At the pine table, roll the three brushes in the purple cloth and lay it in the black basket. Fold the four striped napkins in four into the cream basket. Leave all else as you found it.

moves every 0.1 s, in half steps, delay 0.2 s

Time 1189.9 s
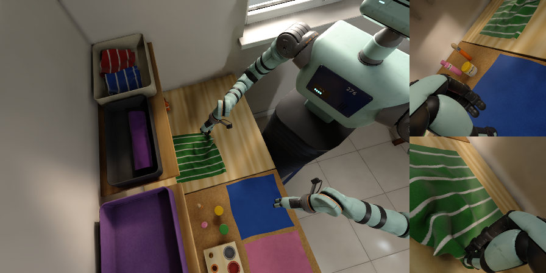C566 R487727354499600500407499463000t513534605i518544606m503543606e549695424 L565705262500600500600500504025t513480604i518442605m503442605e659658241

R500498468500490500500 B502506476
R500496468500490500500 B502506476
R502496469500490500500 B502505476
R500498468499490502500 B502506476
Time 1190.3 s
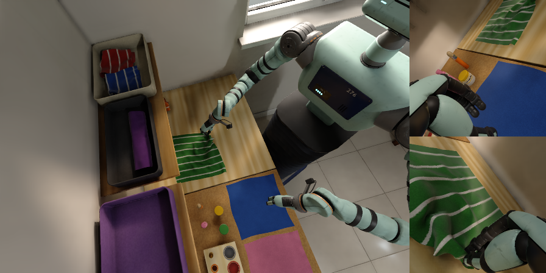C566 R487727354500600500407500463000t513534605i518544606m503543606e551694423 L558705264500600500600500496025t513480604i518442605m503442605e651658236

R500498468497490501500 B503506475
R500496468500490500500 B503506475
R500496468500490500500 B502506476
R500498468500490500500 B502506477
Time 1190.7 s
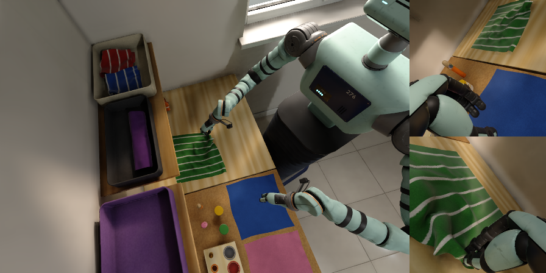C566 R487727354499600500407499463000t513534605i518544606m503543606e553694421 L552705266500600500599500489025t513480604i518442605m503442605e642658231

R501496471498492499500 B502505477
R501496471498492499500 B502505477
R501498473500490500500 B502506478
R499496472500490500500 B502506478
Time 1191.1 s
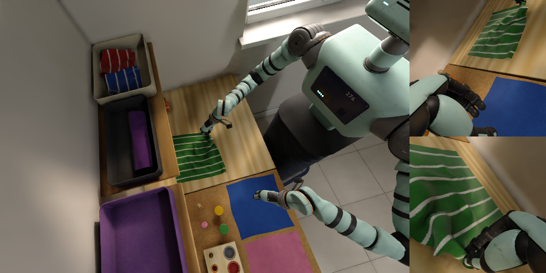C566 R487727355500600500407499463000t513534605i518544606m503543606e555694420 L546705269500600500598500481025t513480604i518442605m503442605e633658228

R501496471500492500500 B502505479
R501496473499492502500 B502505480
R500498475499492502500 B502505480
R500498475498494499500 B502504481
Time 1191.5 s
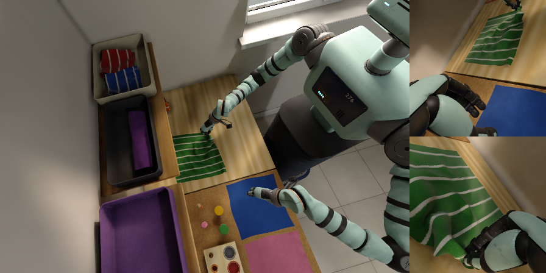C566 R487727354499600500407500463000t513534605i518544606m503543606e557693418 L541705272500600500597500475025t513480604i518442605m503442605e625658225

R501496477498494499500 B502504482
R501496479500492500500 B501504483
R501498479500492500500 B501504484
R502496482500494500500 B501504484
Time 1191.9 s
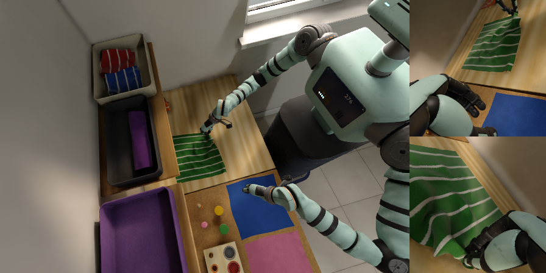C566 R487727355499600500407499463000t513534605i518544606m503543606e559693417 L536705275500600500595500469025t513480604i518442605m503442605e617658222

R501496484500496500500 B501504485
R499498483500496500500 B501503487
R499498483500494500500 B502503488
R500496487 B501503489
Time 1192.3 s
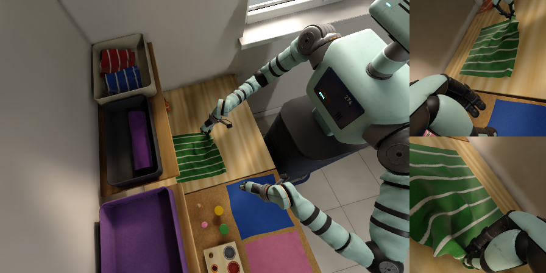C566 R487727355500600500407500463000t513534605i518544606m503543606e560692415 L533705277500600500594500465025t513480604i518442605m503442605e611658221

R501496490500496500500 B501502490
R503496491499496502500 B501502492
R501498492 B501502493
R500498494500498500500 B500502494
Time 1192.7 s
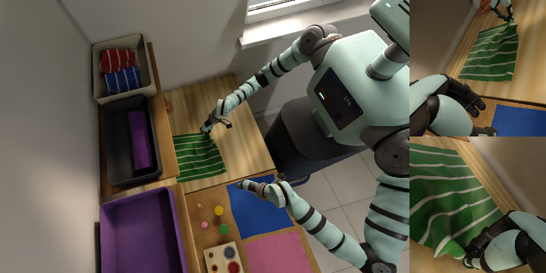C566 R487727355499600500407500463000t513534605i518544606m503543606e561692414 L530705279500600500592500462025t513480604i518442605m503442605e607658220

R502496494 B500501495
R501496496500498500500 B500501496
hold
R502498501
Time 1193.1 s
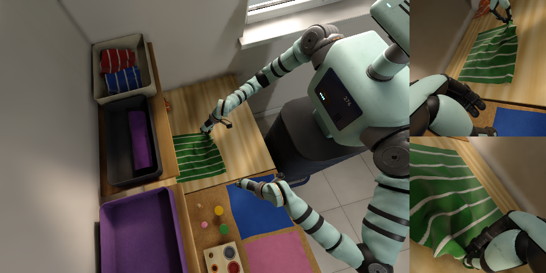C566 R487727355499600500407499463000t513534605i518544606m503543606e562692414 L529705279500600500592500460025t513480604i518442605m503442605e604658220

hold
hold
L487510519500488500500
L471522535500478500500
L466524539500474500500
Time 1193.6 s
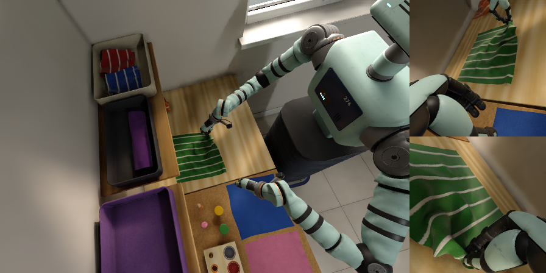C566 R487727355499600500407499463000t513534605i518544606m503543606e562692414 L529705280500600500592500460025t513480604i518442605m503442605e604658220

L467524542499474502500
L469524542499474502500
L469526540499472502500
L470526538499472502500
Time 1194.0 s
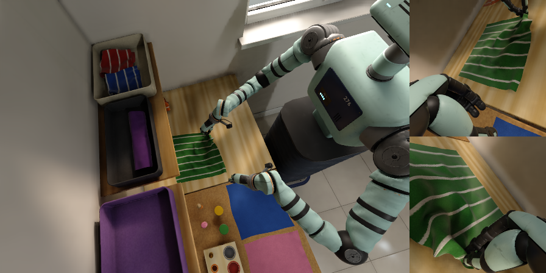C566 R487727355499600500407499463000t513534605i518544606m503543606e562692414 L522711288500600500597500477025t513480604i518442605m503442605e596668229

L470526538499474502500
L474526533500478500500
L476524526500480500500
L480524523499482502500
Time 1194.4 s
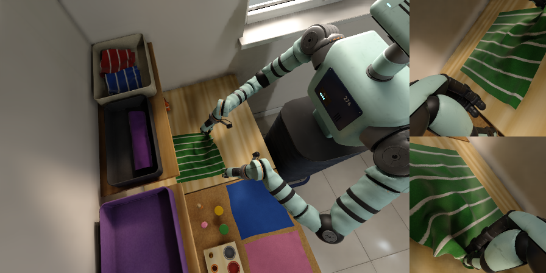C566 R487727355499600500407499463000t513534605i518544606m503543606e562692414 L515717296500600500600500498025t513480604i518442605m503442605e590677241

L482526521497482501500
L482526521497482501500
L483524520499484502500
L489520513499488502500
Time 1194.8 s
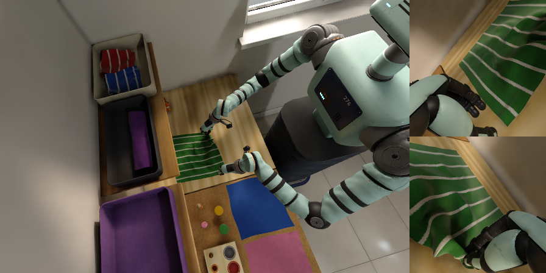C566 R487727355499600500407499463000t513534605i518544606m503543606e562692414 L509724301500600500599500512025t513480604i518442605m503442605e586681251

L498516506
L502514501500496500500
L503514499
L502516501502498501500
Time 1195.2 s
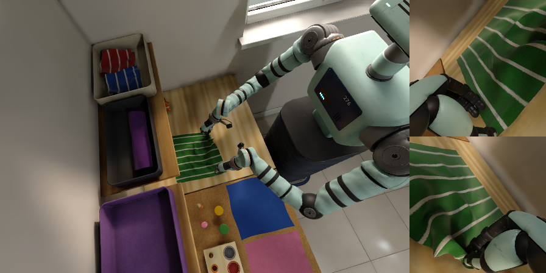C566 R487728355499600500407499463000t513534605i518544606m503543606e562692414 L507729304500600499598500521025t513480604i518442605m503442605e584684258

L500514500
L500506500499498502500
hold
Lm501499501
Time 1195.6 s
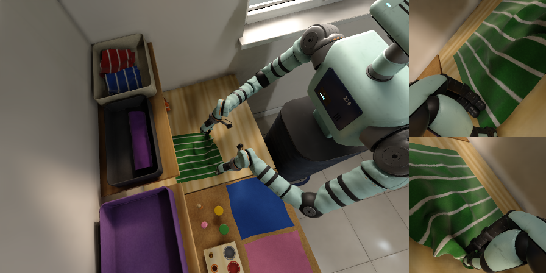C566 R487727355499600500407499463000t513534605i518544606m503543606e562692414 L506733304500600500597500523025t513480604i518442605m503442605e585684259

hold
Lt500497500i500501500m500502500
Lt500495500i500504500m500505500
hold
Lt500494500i500504500m500505500
Lt501494500i500504500m500505500
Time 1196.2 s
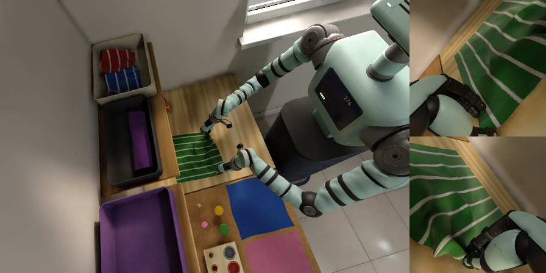C566 R487727355499600500407499463000t513534605i518544606m503543606e562692414 L506733305499600500597501524024t512480605i518443605m503444605e585685259

L501504498500500500500t501494499i500504500m500505500
Lt501492499i500504500m500505500
Lt501492499i500504500m500505500
Li500504500m500505500
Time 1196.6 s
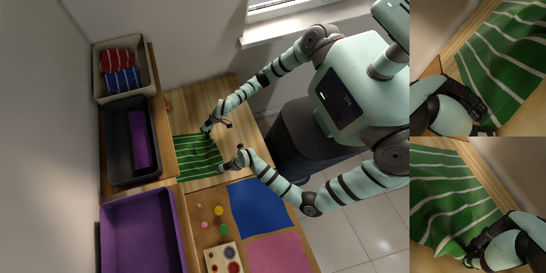C566 R488727355499600500407499463000t513534605i518544606m503543606e562692414 L507732305500600500597500524017t512478605i518448605m504450605e584685259

Lt501493499i500504500m500505500
Lt500493499i500505500m500505500
Lt500493499i500505500m500505500
Lt500493500i500505500m500505500
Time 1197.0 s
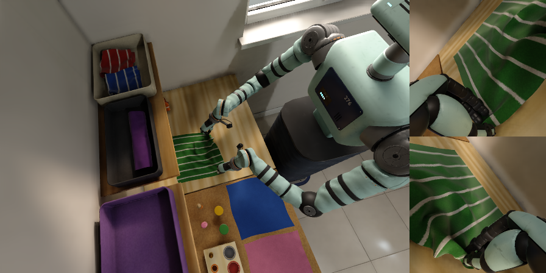C566 R487727355499600500407499463000t513534605i518544606m503543606e562692414 L506733305500600500597500524008t512475605i518453605m504456605e584685259

Lt500495500i500505499
Lt500494500i500505499
L504502499t501496499i500502499m500501499
Lt501491497i500505498m500503498
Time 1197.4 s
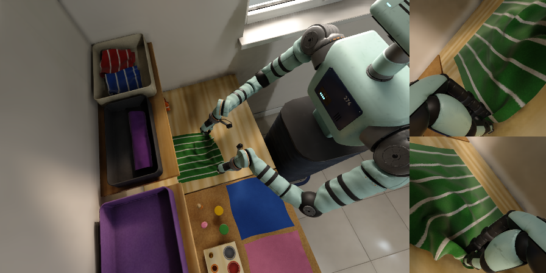C566 R487727355499600500407499463000t513534605i518544606m503543606e562692414 L506732305500600500597500524000t512470605i518457606m503460606e584685259

L503500499t501487496i499508497m500505498
Lt501487496
hold
Li499508497m501505498
hold
Lt502486496
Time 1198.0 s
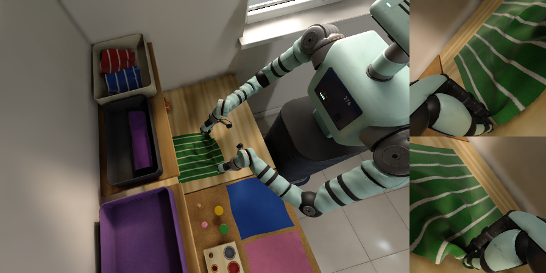C566 R487727355499600500407499463000t513534605i518544606m503543606e562692414 L506732305500600500597500524000t512469605i518458605m503461606e584685259

hold
L503498499
R507496504 L504494499
R512494508 L506488500i498508497e498496493
R515494511500502500500 L508484501
R517492512 L511482499
R521492513501502498500 L513482500501502498500t502486495
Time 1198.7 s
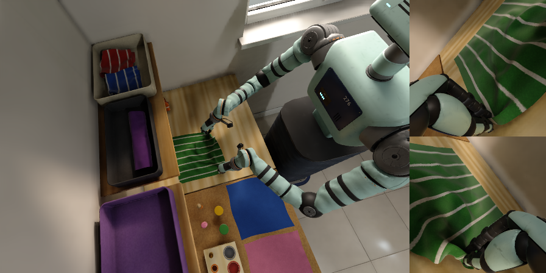C566 R488727356499600500407499463000t513534605i518544606m503543606e563692415 L507731305500600500597500524000t512469606i518459605m503461606e585684259

R525492515501502498500 L514480503501504498500
R526492515501502498500 L516480503501504498500
R528490516501502498500 L518480502501504498500
R529488514501502496500 L523480501499504496500
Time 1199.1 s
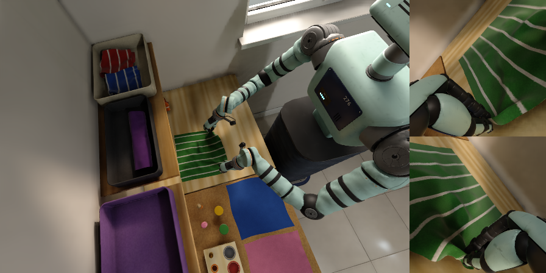C566 R493726359500600500407500465000t513534605i518544606m503543606e567693417 L509728305500600500597500522000t512469605i517458605m503461606e586684257

R530484510501502496500 L528480505499504496500
R532484511501502496500 L528480505501504496500
R530482510502502494500 L528480505502502494500
R530484512502502494500 L528480505502502494500
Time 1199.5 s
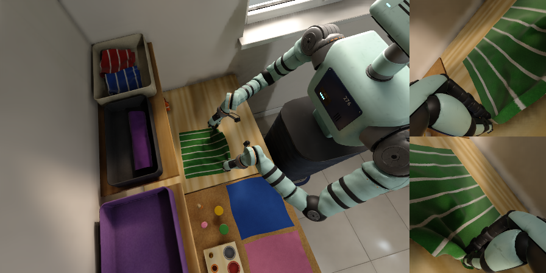C566 R499724362502600501406502466000t513534605i518544606m503543606e571695420 L514724305503600500598497519000t512469605i517459605m503461606e588685256

R530484510502502494500 L527478507501504496500e504500495
R530482510502500494500 L529478508499502496500e504500495
R531482508502500494500 L532480506500502494500
R531480508504500495500 L532480506500502494500
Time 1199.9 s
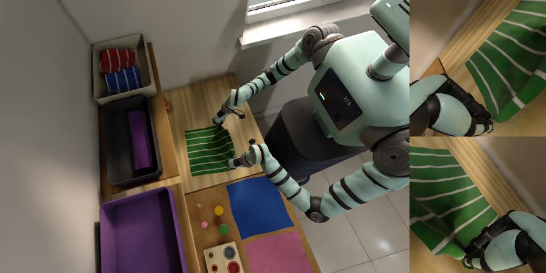C566 R506721364506600502406506468000t513534605i518544606m503543606e575696421 L520720307506600501598494517000t512469605i517459605m503461606e590686255

R533480507504500495500 L532480506500500494500
R533480507502500494500 L533480509501502492500
R529482508502500494500 L531482508502502494500
R520488505 L518488504
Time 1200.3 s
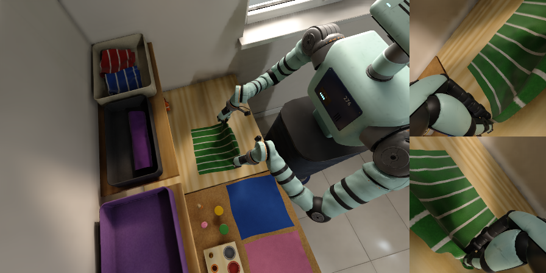C566 R512717366510599503406510468000t513534605i518544606m503543606e578697421 L527716308510599501598490516000t512469605i517459605m503461606e592687255

R508494501501500498500 L506494500
L502498501499500497500
R500498500
L502498501500500500500
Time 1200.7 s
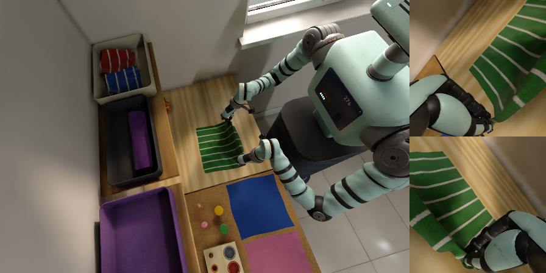C566 R517714367512599504406513468000t513534605i518544606m503543606e580698420 L531713309513599502598487515000t512469605i517459605m503461606e593688256

hold
L503496499
hold
hold
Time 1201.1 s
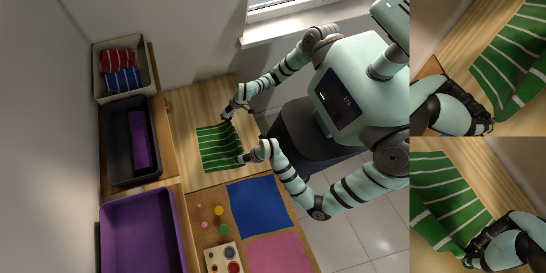C566 R517715368512599504406513468000t513534605i518544606m503543606e580698420 L531714309514599502598486515000t512469605i517459605m503461606e593688256

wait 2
R491494501500502500500 L489494501
R480490502501502498500 L477490501
R477490501501502498500 L472490501501498498500
R477490501501504498500 L470490500
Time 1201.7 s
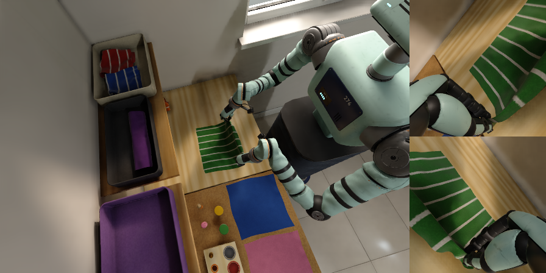C566 R515714368513599504406513468000t513534605i518544606m503543606e579698420 L529713309514599502598486515000t512469605i517459605m503461606e592688256

R476490502 L472490501
R476488502500504500500 L473490499501500498500
R476496502 L471496499
R474502502501504498500 L470500500501498498500
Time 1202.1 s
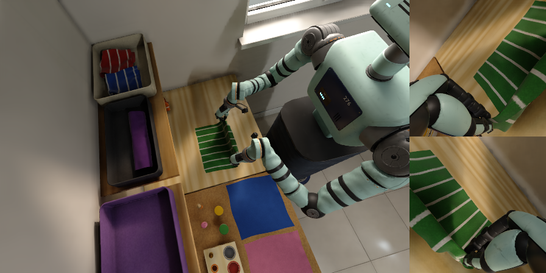C566 R509712368515599504406515471000t513534605i518544606m503543606e574696418 L522712310515599502598485516000t512469605i517459605m503461606e587686258

R472504501 L470504500
R472502501501504498500 L468504500501500498500
R472502501501504498500 L468504500501500498500
R473504499501504498500 L471504499501498498500
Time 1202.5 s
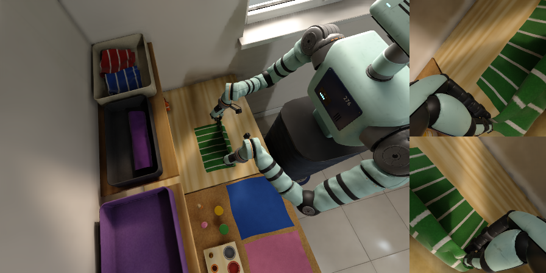C566 R503713368516599504405517473000t513534605i518544606m503543606e569695416 L515713309517598503597482517000t512469605i517459605m503461606e582684260

R475508500501504496500 L471506499501498498500
R475510498501502496500 L473508499501500498500
R475510498501502498500 L473510497501500496500
R475510500501502498500 L473512497501500496500
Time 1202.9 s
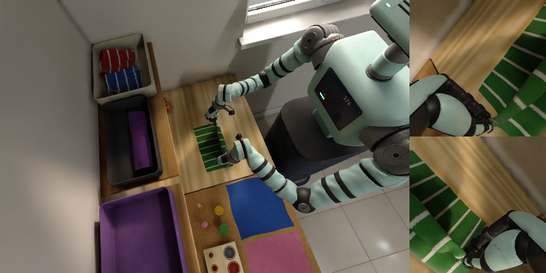C566 R497715368520598504405520476000t513534605i518544606m503543606e565693414 L508715309520598503596480517000t512469605i517459605m503461606e578681263

R475512500501502496500 L473512499501500496500
R477514499501502496500 L473512499
R477516499501502496500 L473516497501498498500
R475520498501502496500 L473520497501498496500
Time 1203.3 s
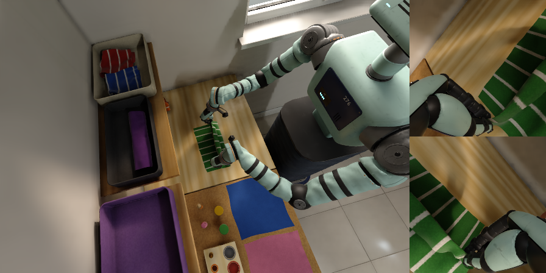C566 R491719368523597505405523478000t513534605i518544606m503543606e560691413 L501718309524597504596476517000t512469605i517458605m503461606e573678266

R476522496501502498500 L474522495501500496500
R476524496501502496500 L477524494501500496500
R474528495502502494500 L477526494501500496500
R477530494502500494500 L477530494502500494500
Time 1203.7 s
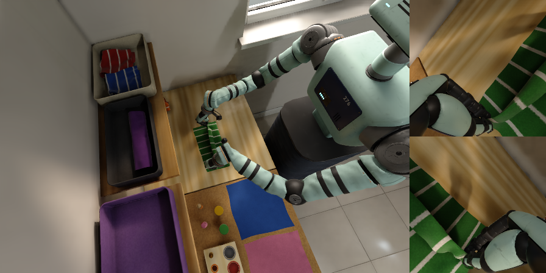C566 R485724367526596505406527479000t513534605i518544606m503543606e556688411 L495723308527596505595473518000t512469605i517458605m503461606e569675269

R483524494 L480524495
R489516496 L489514496
R494506498 L497506497
hold
